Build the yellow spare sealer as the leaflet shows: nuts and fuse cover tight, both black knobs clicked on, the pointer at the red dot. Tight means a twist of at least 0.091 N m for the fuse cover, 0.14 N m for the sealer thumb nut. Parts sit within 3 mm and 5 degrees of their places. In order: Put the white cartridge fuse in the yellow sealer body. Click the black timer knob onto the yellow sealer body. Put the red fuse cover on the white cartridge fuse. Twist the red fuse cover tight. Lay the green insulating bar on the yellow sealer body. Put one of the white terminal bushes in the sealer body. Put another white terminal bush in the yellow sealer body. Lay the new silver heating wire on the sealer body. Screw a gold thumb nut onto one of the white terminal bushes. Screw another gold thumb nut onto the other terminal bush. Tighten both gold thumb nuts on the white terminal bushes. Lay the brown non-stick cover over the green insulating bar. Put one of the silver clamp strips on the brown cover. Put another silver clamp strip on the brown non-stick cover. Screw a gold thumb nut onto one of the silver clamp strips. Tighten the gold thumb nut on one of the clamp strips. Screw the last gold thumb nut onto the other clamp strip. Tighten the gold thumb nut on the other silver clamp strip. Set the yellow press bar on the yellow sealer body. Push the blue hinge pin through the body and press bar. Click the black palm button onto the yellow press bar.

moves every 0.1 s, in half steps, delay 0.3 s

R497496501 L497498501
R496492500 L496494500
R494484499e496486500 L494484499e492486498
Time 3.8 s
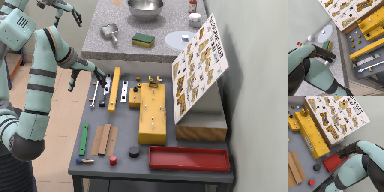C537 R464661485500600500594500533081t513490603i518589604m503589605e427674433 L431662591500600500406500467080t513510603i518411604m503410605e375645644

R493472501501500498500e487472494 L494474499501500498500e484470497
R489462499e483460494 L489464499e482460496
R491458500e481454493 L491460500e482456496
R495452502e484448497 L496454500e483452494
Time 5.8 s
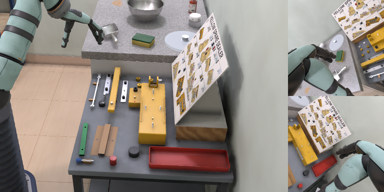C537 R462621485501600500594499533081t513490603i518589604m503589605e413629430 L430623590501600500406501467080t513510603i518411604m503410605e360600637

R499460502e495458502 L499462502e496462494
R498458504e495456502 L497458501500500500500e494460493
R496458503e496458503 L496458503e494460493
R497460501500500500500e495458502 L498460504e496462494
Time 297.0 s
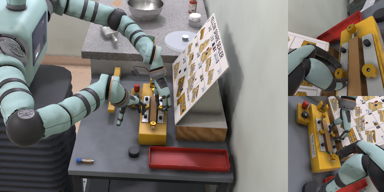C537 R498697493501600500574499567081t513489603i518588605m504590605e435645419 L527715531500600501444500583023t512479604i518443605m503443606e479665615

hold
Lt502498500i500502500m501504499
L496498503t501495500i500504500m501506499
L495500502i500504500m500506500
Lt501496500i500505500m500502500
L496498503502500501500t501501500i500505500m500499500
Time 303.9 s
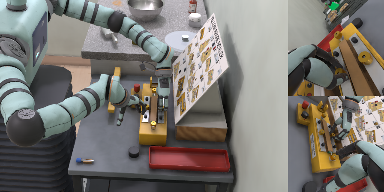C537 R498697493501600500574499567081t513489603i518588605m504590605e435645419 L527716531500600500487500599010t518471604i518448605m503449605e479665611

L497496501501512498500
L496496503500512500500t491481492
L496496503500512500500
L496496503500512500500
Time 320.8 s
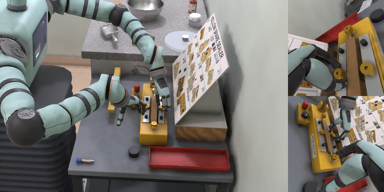C537 R498697493501600500574499567081t513489603i518588605m504590605e435645419 L527715531500600501447499585024t511479604i517442605m503442605e481660616

Lt506502501
hold
Lt504496501i500505500m500505500
Lt503496500
Lt502495500i500506500m500506500
Lt501495500i500501500m500500499
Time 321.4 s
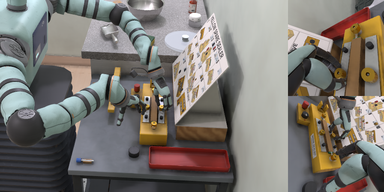C537 R498697493501600500574499567081t513489603i518588605m504590605e435645419 L527715531500600500436500577022t510477604i517442605m503442605e481659616

Lt501500500i500502500m500502499
Lt502491497i500507498m501505498
Lt503483493i500513495m501509497
Lt503478490i499517493m501511496
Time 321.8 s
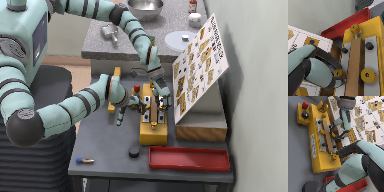C537 R498697492501600500574499567081t513489603i518588605m504590605e435645419 L527715531500600500436500577015t512473605i517446606m503445606e481659616

hold
Lt501486495i499510497m500508497
L496496503500508500500
L496496503500524500500t502484494i500511496m500509497
L496496503500534500500t502481493i500513495
L496496503500536500500t502479491i500515494m501510496
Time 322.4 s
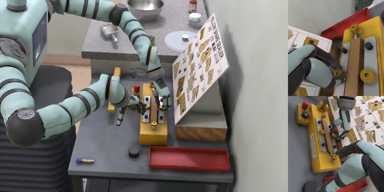C537 R498697493501600500574499567081t513489603i518588605m504590605e435645419 L526715531500600500437500578012t512471604i517448605m503446606e481660616

L496496503500538500500t500479491
L496498503500538500500
L498496504500538500500t498482493i498510496m501508497
L498496504500538500500t497487495i498506498m501507497
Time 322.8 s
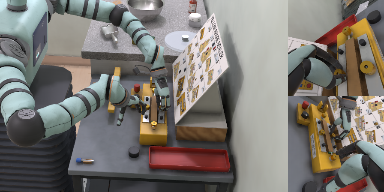C537 R498697493501600500574499567081t513489603i518588605m504590605e435645419 L527715531500600500458500591010t515471604i518448605m503447605e481660615

L496496503500538500500t496488495
L496496503500538500500t495485494i500509497m501508497
L498496504500538500500t495483493i500510496m501509496
L501498503500538500500t496481492i500510496m501510496
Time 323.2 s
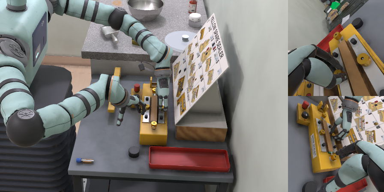C537 R498697493501600500574499567081t513489603i518588605m504590605e435645419 L526715531500600500486500599009t516470604i517450605m503446605e480663612

L504496502500538500500t495482492i499508497
L504496502501538498500t495482492m501511496
L502496501501528498500t499482492i499508497m500510497
hold
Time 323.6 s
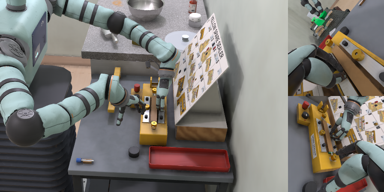C537 R497697493501600500574499567081t513489603i518588605m504590605e435645419 L526716532499600500515500599003t516467603i518455603m504447605e480664605

L504496502503504499500t497484492i499509496m500510496
hold
L499498502500500500500
L499498502t496485493i500510496
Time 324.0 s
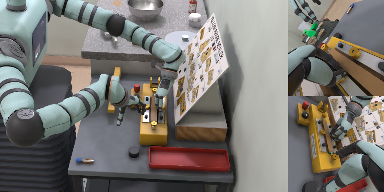C537 R498697493501600500574499567081t513489603i518588605m504590605e435645419 L526715531499600500531500595000t519464602i517456603m503449605e480663598

hold
hold
Lt496485493
hold
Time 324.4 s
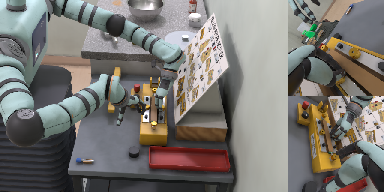C537 R498697493501600500574499567081t513489603i518588605m504590605e435645419 L526716531499600500532501595000t520463601i517456603m503450605e480663598

Lt497485493i499510495
L500494504t496488494i499508496m501507497
L500490504t494500500i500499500m501501499
L501490503t493513502i501490501m500495500
Lt493516503i501487502m500493500
Lt491517502i501487501m500493500
Lt491514501m501496500
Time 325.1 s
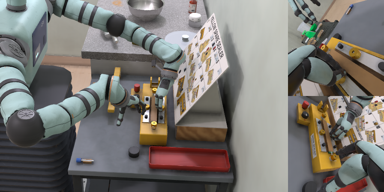C537 R498697493501600500574499567081t513489603i518588605m504590605e435645419 L526715531499600500532501595000t520464602i517454604m503449605e480663598

Lt495506500i501493501
L495496502t500499500
Lt502497500
Lt502497500m500501500
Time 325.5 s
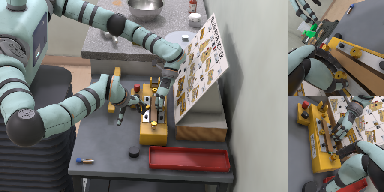C537 R498697493501600500574499567081t513489603i518588605m504590605e435645419 L526715531499600500532500595027t511482604i518443605m503442605e480663598

L499498502
L507502503
L507502503500490500500
L503500504500474500500i500502500
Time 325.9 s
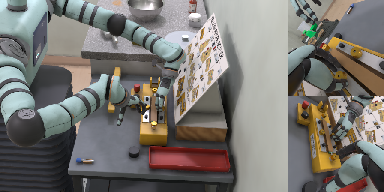C537 R498697493501600500574499567081t513489603i518588605m504590605e435645419 L526715531499600500532500595025t512480604i518442605m504442605e480663598

L497498505501464498500i499503500
L496496505499462497500
L496496503498462499500i500502500
L497498501500462500500
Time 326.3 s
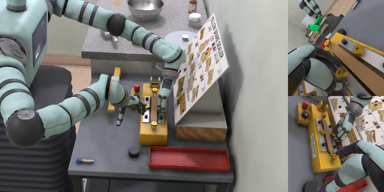C537 R498697492501600500574499567081t513489603i518588605m504590605e435645419 L528715531499600500519500598025t512479604i518440606m504443605e480663599

L497498501500462500500
L496496503498464499500
L496496503498464499500e503484521
L498496504500462500500
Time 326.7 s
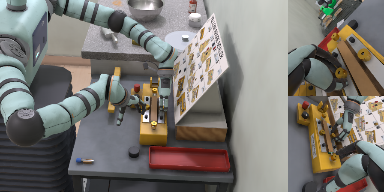C537 R498697493501600500574499567081t513489603i518588605m504590605e435645419 L528715531500600501490499600024t512479604i518442606m504443605e480664609

L498496504500462500500
L497496501500462500500
L497496501500462500500
L497496501500462500500
